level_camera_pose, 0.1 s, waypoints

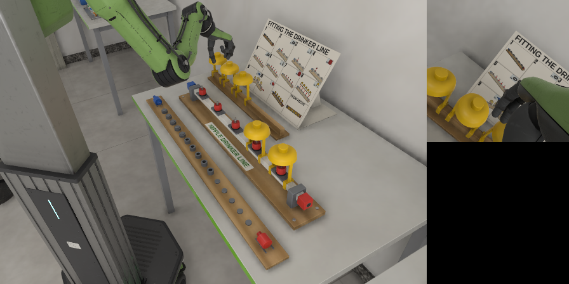R -11 584 1232, 0 100 0, 84 0 55, 44, tips 15 17 124, 24 76 125, 6 76 125, -10 40 66. Base. Camera 786, -4 63 77, 100 7 0
R497646558500600500584500555044t500500500i500500500m500500500r500500500 B500500500

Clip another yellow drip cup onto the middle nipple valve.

R507648556499600500590500543044
